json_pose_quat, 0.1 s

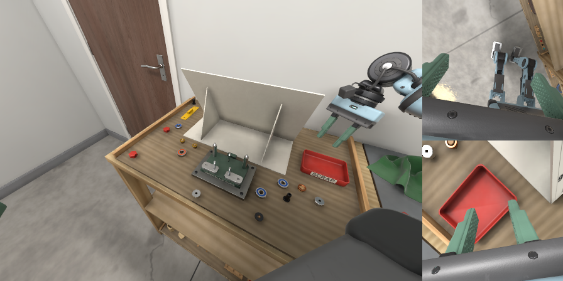R 419 -500 978, -4 37 -93, 99 13 0, 41. L 348 232 1129, 0 0 -100, 0 -100 0, 110. Base. Camera 203 -28 1290, 71 -25 -66, -33 -94 0
{"right": {"position": [0.419, -0.500, 0.978], "rotation": [0.140, -0.649, -0.737, -0.126], "gripper": 0.041}, "left": {"position": [0.348, 0.232, 1.129], "rotation": [0.000, 1.000, -0.001, 0.001], "gripper": 0.110}, "base": [0.000, 0.000, 0.000]}

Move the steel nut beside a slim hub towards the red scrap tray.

{"right": {"position": [0.443, -0.506, 0.987], "rotation": [0.175, -0.675, -0.696, -0.173]}}
